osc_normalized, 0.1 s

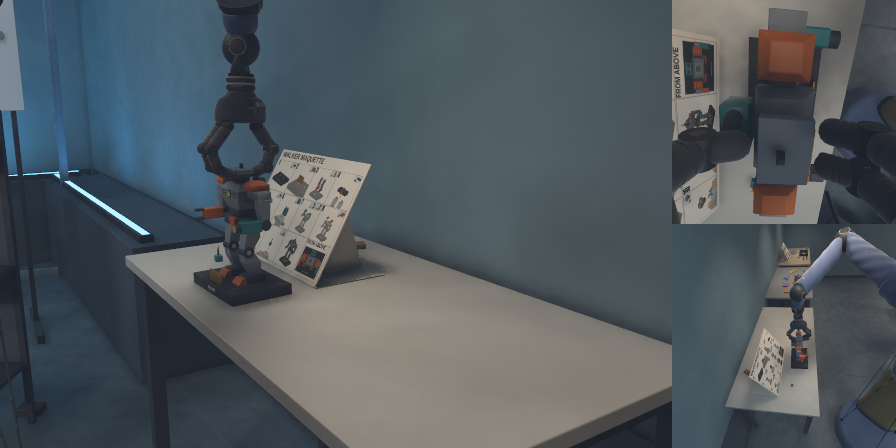R 193 -724 251, -3 3 -100, -68 73 4, 51, tips 0 -37 160, 15 36 162, -15 35 162. Base. Camera -1107 -1105 437, 97 13 -21, 13 -99 0

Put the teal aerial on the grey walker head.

[0.005, -0.002, 0.073, 0.000, 0.000, 0.000, 0.34, 0.000, 0.006, 0.000, 0.000, 0.000, 0.000, 0.000, 0.000, 0.000, 0.000, 0.000, 0.000]
